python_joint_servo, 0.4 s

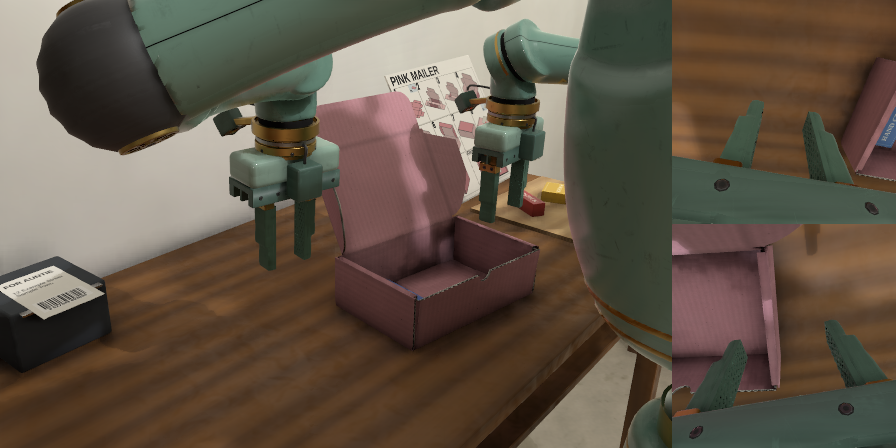R joints 53 17 -73 100 92 -120 95, 388 -33 106, 1 1 -100, 35 -94 0, 69. L joints 31 70 -49 126 92 -101 92, 335 326 135, 4 1 -100, 17 -99 -1, 36. Torso joints 390. Base. Camera -317 619 463, 81 -44 -38, -48 -88 0
right.servo_j([0.930, 0.295, -1.280, 1.740, 1.607, -2.100, 1.656])
right.gripper.move(0.069)
left.servo_j([0.548, 1.216, -0.862, 2.206, 1.599, -1.761, 1.600])
left.gripper.move(0.036)
torso.move(0.390)
base.move(0.000, 0.000, 0.000)

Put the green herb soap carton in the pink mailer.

right.servo_j([0.899, 0.479, -1.206, 1.810, 1.620, -2.064, 1.419])
right.gripper.move(0.072)
left.servo_j([0.548, 1.214, -0.863, 2.206, 1.598, -1.762, 1.601])
